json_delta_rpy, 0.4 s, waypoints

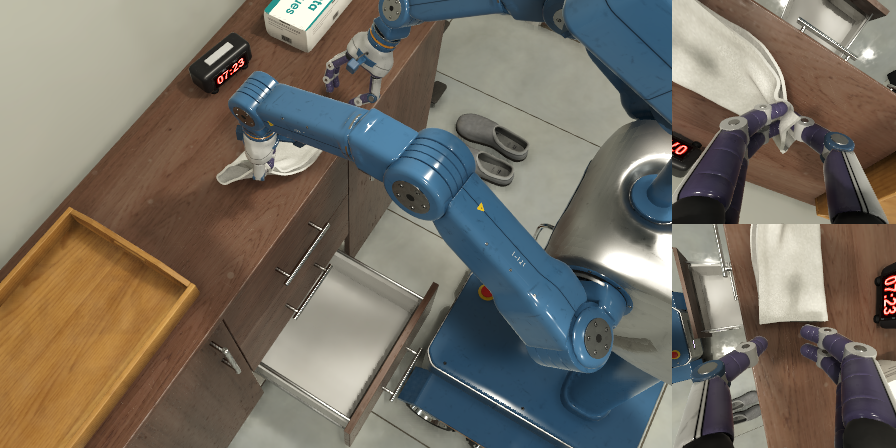R 656 -61 886, 33 35 -88, 94 -12 31, 36, tips 0 -27 145, 12 26 147, -12 26 146. L 698 163 885, 13 -4 -99, -42 90 -9, 0, tips 0 9 146, 12 -4 147, -12 -6 146. Camera 213 629 1955, 25 -36 -90, -85 -53 -2

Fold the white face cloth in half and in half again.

{"right": {"position": {"x": 0.3, "y": 0.1, "z": -0.3}, "grip": 0.29, "thumb": {"thumb_x": 0.0, "thumb_y": 0.2, "thumb_z": 0.0}, "index": {"index_x": 0.0, "index_y": 0.7, "index_z": 0.1}, "middle": {"middle_x": 0.0, "middle_y": 0.8, "middle_z": -0.2}}, "left": {"position": {"x": 32.5, "y": -13.3, "z": 13.8}, "rotation": {"roll": -3.9, "pitch": -6.1, "yaw": 13.6}, "thumb": {"thumb_x": 0.0, "thumb_y": -19.2, "thumb_z": -9.6}, "index": {"index_x": 0.0, "index_y": 14.7, "index_z": -6.8}, "middle": {"middle_x": 0.0, "middle_y": 12.6, "middle_z": -5.7}}}
